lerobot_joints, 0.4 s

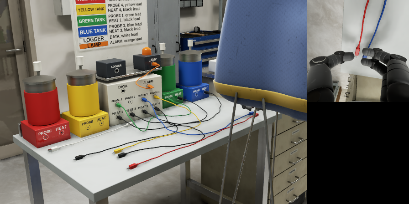R joints 72 88 -110 116 -62 -24 115, 408 -663 39, -3 -17 -98, 100 -1 -3, 18, tips 0 -21 159, 15 20 160, -15 19 160. Torso joints 857. Base. Camera -270 896 575, 62 -73 -28, -77 -64 -3
{"j1.pos": 72.4, "j2.pos": 88.0, "j3.pos": -109.6, "j4.pos": 115.6, "j5.pos": -61.7, "j6.pos": -24.5, "j7.pos": 115.3, "grip.pos": 12, "thumb_x.pos": 0.0, "thumb_y.pos": -20.7, "thumb_z.pos": 158.6, "index_x.pos": 15.2, "index_y.pos": 19.8, "index_z.pos": 159.8, "middle_x.pos": -15.2, "middle_y.pos": 19.2, "middle_z.pos": 159.9, "t1.pos": 856.6, "forward.pos": 0.0, "left.pos": 0.0, "turn_left.pos": 0.0}

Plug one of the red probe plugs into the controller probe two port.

{"j1.pos": 71.9, "j2.pos": 87.7, "j3.pos": -109.8, "j4.pos": 115.4, "j5.pos": -60.9, "j6.pos": -25.1, "j7.pos": 115.1, "grip.pos": 12, "thumb_x.pos": 0.0, "thumb_y.pos": -20.6, "thumb_z.pos": 158.9, "index_x.pos": 15.2, "index_y.pos": 19.3, "index_z.pos": 160.0, "middle_x.pos": -15.2, "middle_y.pos": 19.3, "middle_z.pos": 159.8, "t1.pos": 856.5, "forward.pos": 0.0, "left.pos": 0.0, "turn_left.pos": 0.0}
